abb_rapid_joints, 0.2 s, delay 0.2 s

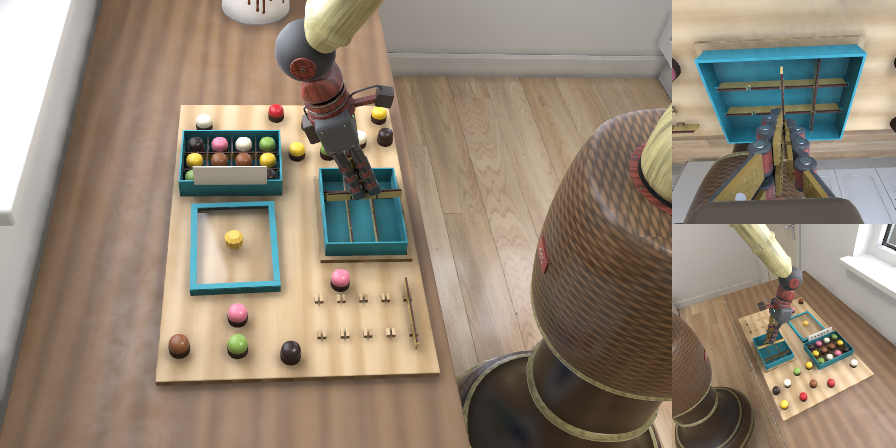R joints 6 27 34 87 -6 53 -8, 497 -71 869, -38 -4 -93, 12 -99 0, 1. Torso joints 259. Base. Camera 572 798 1722, -3 -68 -74, -100 -4 7
MoveAbsJ [5.9,27.1,34.2,87.3,-5.9,53.0,-8.3], vmax, fine, tool0;
g_MoveTo 0.7;
Set_torso [259.3];
Set_base [0.0,0.0,0.0];

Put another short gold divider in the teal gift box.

MoveAbsJ [5.9,28.2,34.4,86.6,-5.9,52.4,-8.2], vmax, fine, tool0;
g_MoveTo 0.0;
Set_base [0.1,-0.2,0.0];
